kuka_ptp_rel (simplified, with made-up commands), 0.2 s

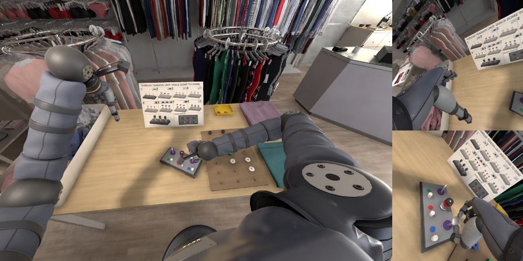R joints 58 55 -96 125 17 -71 89, 446 -193 86, 2 0 -100, 100 -5 2, 10, tips 17 29 107, 18 64 108, 6 44 65, -10 42 58, -22 41 53. L joints 67 7 -38 92 24 -111 41, 609 47 377, 0 0 -100, -100 0 0, 96, tips 15 12 123, 21 -106 124, 4 -106 125, -13 -107 122, -28 -104 102. Torso joints 795. Base. Camera 120 -37 686, 59 -32 -74, -47 -88 0

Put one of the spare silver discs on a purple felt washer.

R: PTP_REL {A1 -0.47, A2 -0.23, A3 -0.11, A4 -0.62, A5 -0.52, A6 0.42, A7 0.16}
R: GRIP(0.0)
